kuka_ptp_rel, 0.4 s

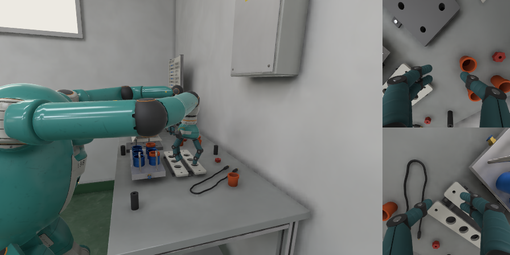R joints 101 44 -70 80 94 -93 -77, 539 -87 89, -2 2 -100, -71 71 3, 53, tips 0 -36 146, 12 34 147, -12 35 147. L joints 97 61 -70 66 -84 95 70, 591 310 103, -4 -3 -100, 72 70 -5, 54, tips 0 36 146, 12 -35 147, -12 -35 147. Torso joints 454. Base. Camera 313 -817 390, 31 93 -22, 95 -31 2

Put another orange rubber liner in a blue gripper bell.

R: PTP_REL {A1 0.01, A2 0.02, A3 0.01, A4 0.12, A5 0.00, A6 -0.01, A7 0.10}
R: GRIP(53.7)
L: PTP_REL {A1 0.92, A2 -6.66, A3 -1.28, A4 -20.42, A5 -2.24, A6 -0.30, A7 -14.04}
L: GRIP(53.9)
